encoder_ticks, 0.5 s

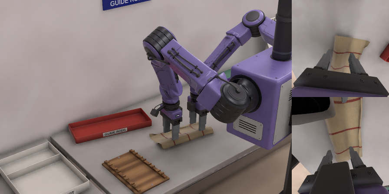R joints 104 18 53 106 -67 -65 25, 414 -41 852, 0 0 -100, 96 -27 0, 56. L joints 120 7 31 105 -47 -41 -31, 447 90 852, 0 -1 -100, 97 -26 0, 56. Torso joints 781. Base. Camera -582 1209 1815, 64 -61 -46, -70 -72 -2
3231,2250,2652,3257,1286,1311,2336,56,3419,2131,2402,3240,1508,1578,1699,56,781,0,0,2048

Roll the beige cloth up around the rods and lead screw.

3231,2246,2650,3261,1281,1315,2343,56,3422,2125,2396,3248,1496,1594,1709,56,781,0,0,2048
